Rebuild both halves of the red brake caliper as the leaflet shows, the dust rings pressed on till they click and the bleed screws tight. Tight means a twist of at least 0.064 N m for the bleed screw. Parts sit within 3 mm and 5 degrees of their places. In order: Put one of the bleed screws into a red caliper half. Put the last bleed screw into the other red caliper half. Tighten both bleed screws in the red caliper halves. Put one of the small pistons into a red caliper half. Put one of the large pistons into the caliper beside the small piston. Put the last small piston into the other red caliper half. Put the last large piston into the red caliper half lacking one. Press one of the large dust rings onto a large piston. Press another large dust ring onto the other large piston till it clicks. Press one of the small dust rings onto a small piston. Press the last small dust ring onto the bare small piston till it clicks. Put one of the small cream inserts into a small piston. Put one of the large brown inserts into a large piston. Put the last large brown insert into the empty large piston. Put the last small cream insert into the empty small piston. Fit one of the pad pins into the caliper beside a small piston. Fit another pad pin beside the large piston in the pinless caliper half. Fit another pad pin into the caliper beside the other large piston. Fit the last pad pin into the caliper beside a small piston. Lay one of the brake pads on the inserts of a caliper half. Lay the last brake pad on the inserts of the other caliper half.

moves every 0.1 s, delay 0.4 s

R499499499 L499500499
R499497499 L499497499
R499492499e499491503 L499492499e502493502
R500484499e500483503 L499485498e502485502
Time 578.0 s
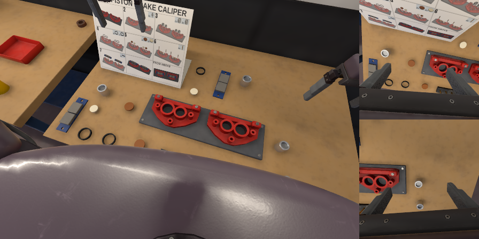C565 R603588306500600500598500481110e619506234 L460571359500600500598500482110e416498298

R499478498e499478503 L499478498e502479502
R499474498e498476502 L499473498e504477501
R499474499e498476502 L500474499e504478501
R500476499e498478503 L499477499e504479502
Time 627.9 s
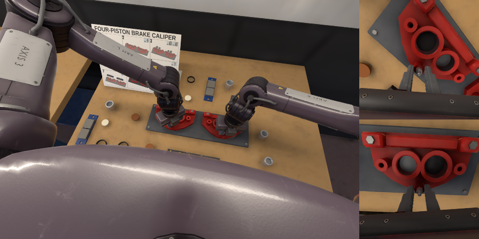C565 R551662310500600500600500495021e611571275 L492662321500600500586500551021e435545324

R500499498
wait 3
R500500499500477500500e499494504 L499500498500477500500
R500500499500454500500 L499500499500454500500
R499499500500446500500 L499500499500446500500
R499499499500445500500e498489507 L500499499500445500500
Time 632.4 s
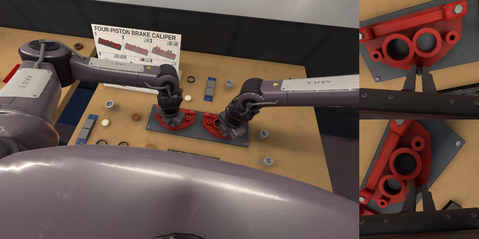C565 R551662310500600500547500412011e606548286 L492662320500600500587500452011e423568318

R499500500500555500500 L499500499500555500500
R499500500500555500500 L499500499500555500500e505489504
R499500500500555500500 L499500499500555500500
R499500500501555500500 L499500499500555500500e506487504
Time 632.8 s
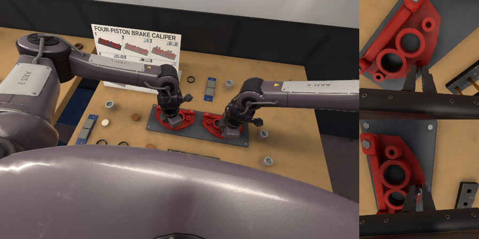C565 R551662310500600500483500401011e607552284 L492662320500600500540500408011e424565319

R500500500501555500500 L499500499500555500500
R500500500500555500500 L499500499500555500500e508486504
R500500500500555500500e501508497 L499500499500555500500
R500500500500555500500 L499500499500555500500
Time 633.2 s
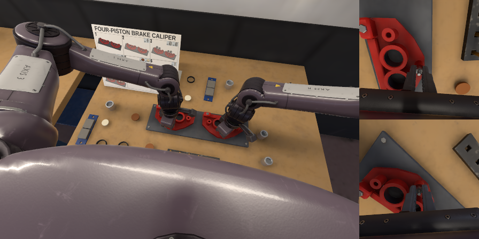C565 R551663310500600500415500447011e609558282 L492663321500600500459500409011e426560321

R500500500500555500500 L499500499500555500500
R500500500500555499500 L499500499500555500500e511485503
R500500500500555499500 L499500499500555500500e506491502
R500500500500555500500 L499499499500555500500e501498501
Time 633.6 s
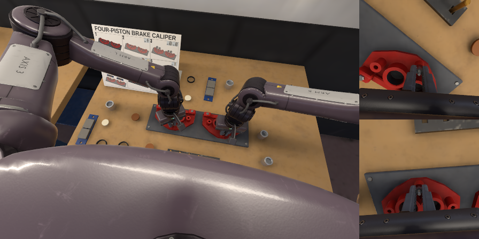C565 R551663310500600500404500527011e611562279 L492663321500600500405500469011e430553323

R500500500500555500500 L499499499500555500500e499502500
R500500500500555499500e499504499 L499500499500555500500
R500500500500555499500e499498502 L499500499500555500500e501500501
R500500500500553500500 L499500499500553500500e497504500
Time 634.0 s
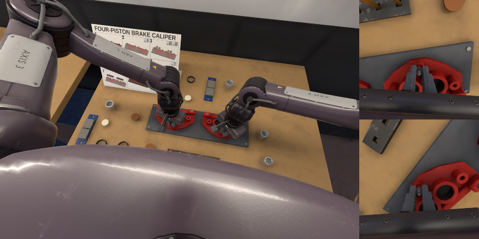C565 R551662310500600499455500589011e611566277 L492662321500600500413500550011e433548324

R500500499500544499500 L499499499500544500500e497504500
R500500499500533499500e499499502 L499499499500533500500
R500500499500519500500 L500499499500519500500
hold
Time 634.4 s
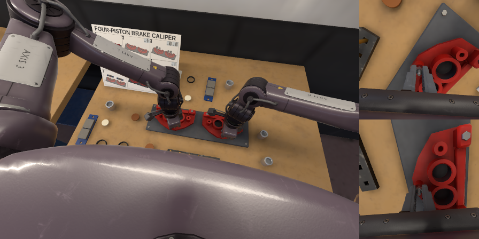C565 R551663310499600500536501593011e611568276 L492663321500600500478500598011e433548324

R500500499500502500500 L500499499500502500500
hold
hold
hold
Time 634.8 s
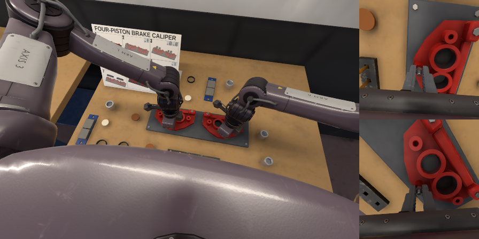C565 R551663310500600499569500572012e612568276 L492663320500600500518500598012e434548324

hold
L501499499
hold
hold
R500500499500501500515 L501499499500500500514
R500500499500501500514
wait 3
R500499499501500500500
R499495499e500493503 L499496499
R499488499e500485506 L499489499
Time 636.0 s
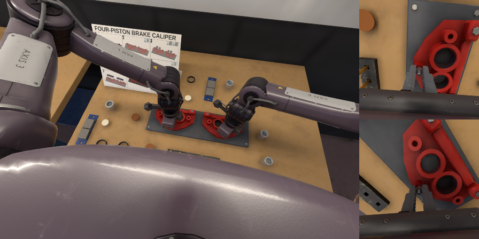C565 R551662310500600499570501571012e612569276 L492662320499600500519500598012e434547324

R503479500500498500534e502478505 L496480500500497499540
R511473499500496500500e508472499 L491474502500491500500
R524476499500492500500e515476488 L480476506500479500500
R539486499500486500500e521483476 L466485511500463500500
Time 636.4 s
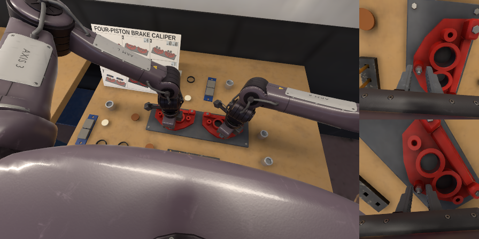C565 R551662309500600500570500571026e611567276 L492662320499600500519500598026e434547323

R549496499499482500500 L457494514500453500500
R552502500500482500500 L454500515500450500500
R553504500500482500500 L454502516500449500500
R552504500500481500500 L454502516500449500500
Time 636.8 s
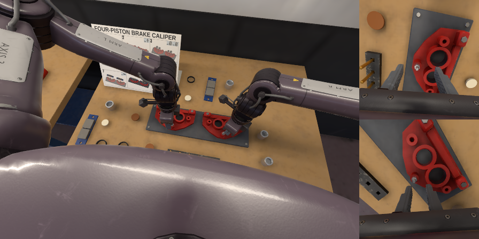C565 R557652310500600500565500576034e616557274 L488652322500600500503500600066e426542322

R548503500500483499500 L454502516500450501500
R540503499500485499500 L453502515500450501500
R529502500500489500500 L454501515500449500500e476503478
R519501500500493500500 L454502516500449500500e479503480
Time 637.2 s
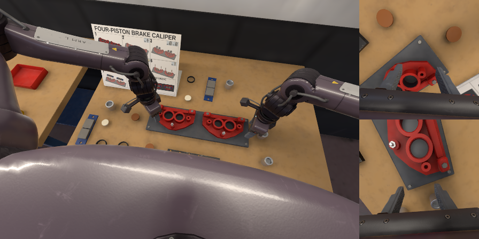C565 R579652310499600500542501591060e625553260 L469651329500600500434500575066e407544313

R510500499 L454502516500450500500e482503481
R503499499501499499500 L454502515500450500500e485503484
R500499499 L454501516500449501500e490502486
L454501516500449501500
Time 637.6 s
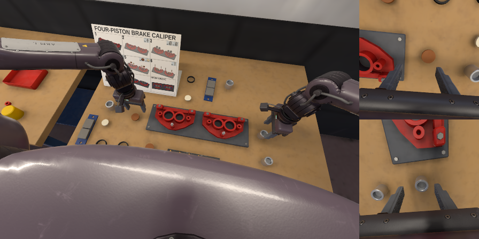C565 R597654310499600499521501598060e628552252 L449652336500600500400500507066e393546303

R500500499 L459501514500454500500
L465501511500461500500
L474500508501471501500
L484500505501482501500
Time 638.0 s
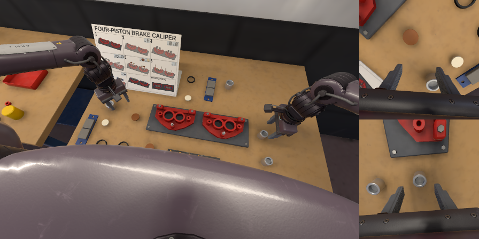C565 R600654310500600500518500598060e629552251 L429653344500600499424500435066e386548294

L492499503500490500500
hold
hold
hold
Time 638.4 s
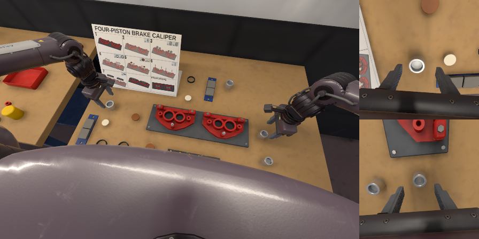C565 R600654310500600500518500598060e629552251 L413654349500600500473500404066e384549290

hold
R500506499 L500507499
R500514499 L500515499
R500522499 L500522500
